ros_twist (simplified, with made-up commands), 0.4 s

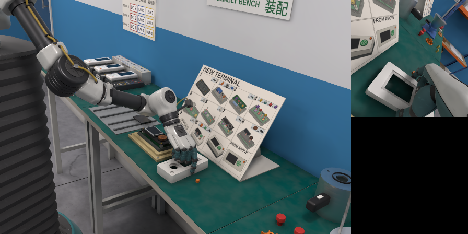R 257 -675 22, 0 0 -100, -24 -97 0, 50, tips 15 1 125, 15 89 126, 6 44 69, -10 40 61, -21 40 56. Base. Camera -566 -1193 625, 75 51 -41, 58 -81 5

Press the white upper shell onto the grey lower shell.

twist: {linear: {x: -0.001, y: 0.001, z: 0.005}, angular: {x: 0.00, y: 0.00, z: 0.00}}
gripper: {position: 0.035}
thumb: {thumb_x: 0.000, thumb_y: 0.000, thumb_z: 0.000}
index: {index_x: 0.000, index_y: 0.000, index_z: 0.000}
middle: {middle_x: 0.000, middle_y: 0.000, middle_z: -0.010}
ring: {ring_x: 0.000, ring_y: 0.002, ring_z: -0.009}
little: {little_x: -0.001, little_y: 0.003, little_z: -0.006}
cmd_vel: {linear: {x: 0.000, y: 0.000}, angular: {z: 0.000}}
